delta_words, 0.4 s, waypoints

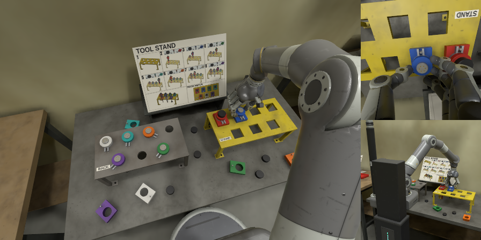R 289 655 489, -2 100 0, -99 -2 -12, 42, tips 0 -31 175, 30 30 178, 0 34 178, -30 17 175. Base. Camera 839, 0 84 54, 100 0 0

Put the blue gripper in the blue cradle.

R tipaway 0 open 5t500497500i500503500m500503500r500503500 B500500500
